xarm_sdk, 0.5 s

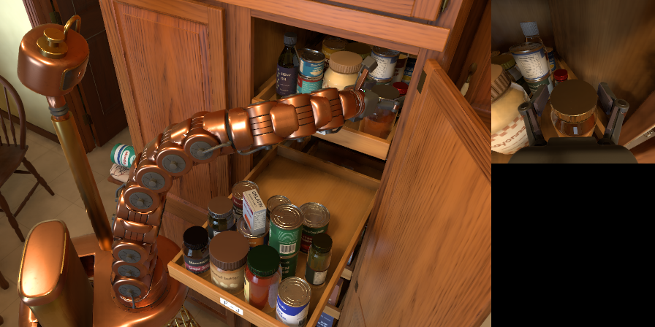R 737 8 1548, 91 37 -17, 38 -93 0, 83. Camera 197 -753 2085, 17 73 -66, 97 -24 0
arm.set_servo_cartesian([736.9, 7.5, 1547.5, 178.7, -79.9, 23.6])
arm.set_gripper_position(737)

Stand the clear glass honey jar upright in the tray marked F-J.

arm.set_servo_cartesian([736.7, 6.6, 1547.5, 178.6, -79.9, 23.6])
arm.set_gripper_position(462)
